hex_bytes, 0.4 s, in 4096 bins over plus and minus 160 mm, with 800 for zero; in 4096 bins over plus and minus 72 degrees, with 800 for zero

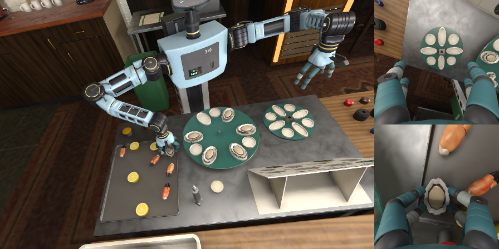R -214 797 505, 0 100 0, -95 0 -32, 38, tips 19 -27 130, 19 27 131, -19 27 131, -19 -27 131. L 450 551 640, 0 100 0, -92 0 -39, 112, tips 19 66 131, 19 -66 131, -19 -66 131, -19 66 131. Base. Camera 824, -12 77 63, 99 15 0

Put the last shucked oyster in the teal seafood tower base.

808804676800800800CB6800800800800800800800800800800800800800800800800800800000800800800800800800800800800800800800800800800
